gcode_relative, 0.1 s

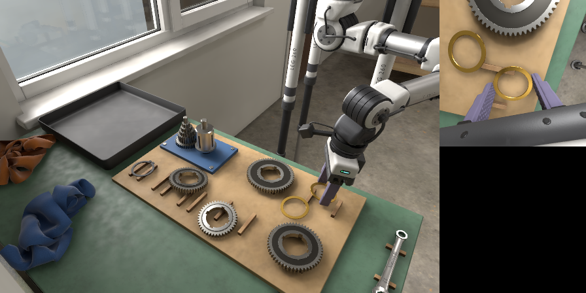R 701 142 28, 8 -14 -99, -94 -34 -3, 61. Camera 1232 205 545, -66 -43 -62, -53 85 -3

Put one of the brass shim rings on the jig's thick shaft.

G91 G1 X-1.1 Y-0.9 Z11.9 A0.0 B0.0 C0.0 S47.0
